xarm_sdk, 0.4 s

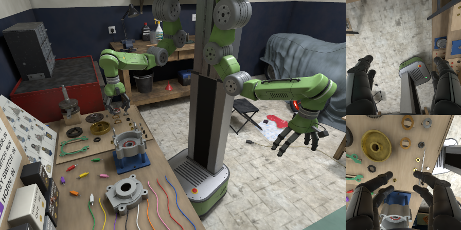R 466 -148 144, 0 1 -100, -99 17 1, 43, tips 18 -30 147, 18 30 146, -18 30 147, -18 -30 147. L 114 573 127, 0 0 -100, 85 -53 0, 126, tips 18 74 147, 18 -74 147, -18 -74 147, -18 74 147. Base. Camera 864 680 645, -58 -62 -52, -73 69 -1
right.set_servo_cartesian([466.3, -148.2, 143.9, 179.7, 0.5, -99.7])
right.set_gripper_position(292)
right.move_thumb(18.2, -29.7, 146.6)
right.move_index(18.4, 29.6, 146.4)
right.move_middle(-18.4, 29.8, 146.7)
right.move_ring(-18.4, -30.0, 146.6)
left.set_servo_cartesian([114.2, 572.9, 127.1, 180.0, -0.2, 58.3])
left.set_gripper_position(850)
left.move_thumb(18.4, 74.0, 146.6)
left.move_index(18.4, -74.1, 146.5)
left.move_middle(-18.4, -74.1, 146.5)
left.move_ring(-18.4, 74.1, 146.5)
base.move(0.0, 0.0, 0.0)

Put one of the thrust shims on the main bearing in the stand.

right.set_servo_cartesian([445.9, -216.3, 83.1, 179.7, 0.2, -95.9])
right.set_gripper_position(295)
right.move_thumb(18.2, -30.0, 146.7)
right.move_index(18.4, 30.0, 146.5)
right.move_middle(-18.4, 30.3, 146.9)
right.move_ring(-18.4, -29.8, 146.6)
left.set_servo_cartesian([114.2, 572.6, 127.1, 180.0, -0.2, 58.3])
base.move(0.1, 0.0, 0.0)
